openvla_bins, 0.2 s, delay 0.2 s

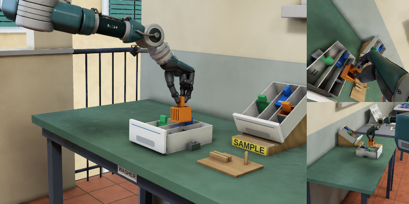R 85 -10 1253, 14 99 1, 76 -11 64, 7, tips 14 35 124, 23 57 126, 7 56 126, -10 43 56, -22 42 51. Base. Camera 395, 2 -98 -20

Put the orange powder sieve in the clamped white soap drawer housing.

128 129 128 128 128 128 0 128 128 128 128 128 128 128 128 128 128 128 128 128 128 128 128 128 128
